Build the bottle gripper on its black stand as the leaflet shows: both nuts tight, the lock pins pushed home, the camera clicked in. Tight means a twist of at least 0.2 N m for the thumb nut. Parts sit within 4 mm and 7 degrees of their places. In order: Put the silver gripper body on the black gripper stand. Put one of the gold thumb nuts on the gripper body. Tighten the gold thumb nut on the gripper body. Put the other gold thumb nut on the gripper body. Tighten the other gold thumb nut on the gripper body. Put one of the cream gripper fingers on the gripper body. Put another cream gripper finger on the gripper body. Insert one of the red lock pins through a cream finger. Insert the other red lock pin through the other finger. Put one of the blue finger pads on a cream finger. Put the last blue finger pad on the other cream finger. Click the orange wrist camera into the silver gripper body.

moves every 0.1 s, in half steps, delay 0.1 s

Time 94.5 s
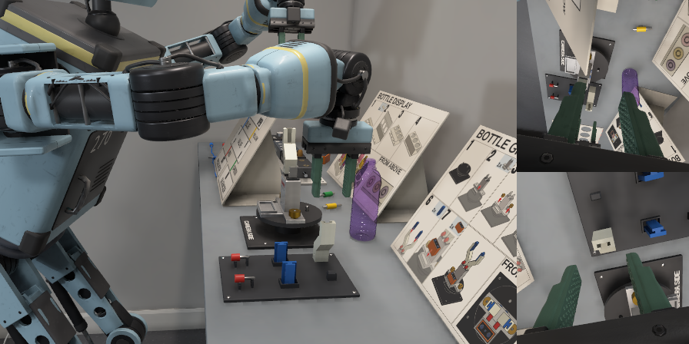C516 R534570454499600504401500487046e471521409 L521517557504593463599500510034e477508627

R499530502
hold
hold
hold
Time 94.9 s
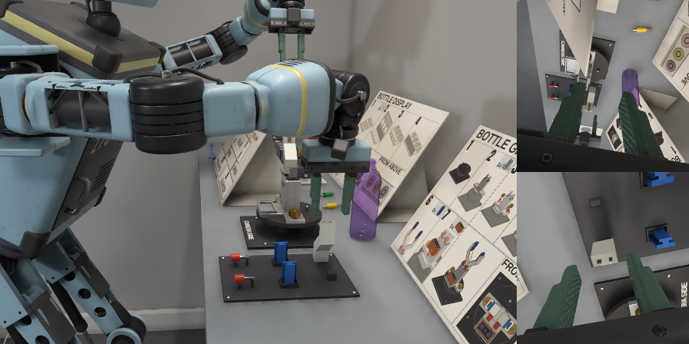C516 R534576454499600504401500487046e470525408 L521517557504593463599500510034e477508627

R500500500
R500504500
R497522501
R497540501500502500500
R498548499
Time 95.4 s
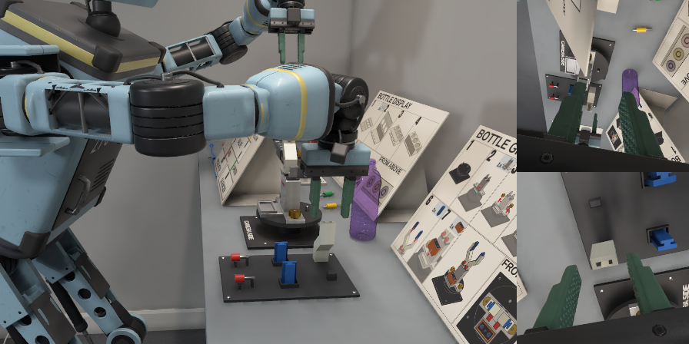C516 R534579454499600504401500487046e470526408 L521517557504593463599500510034e477508627

R498542499
R498524499
hold
hold
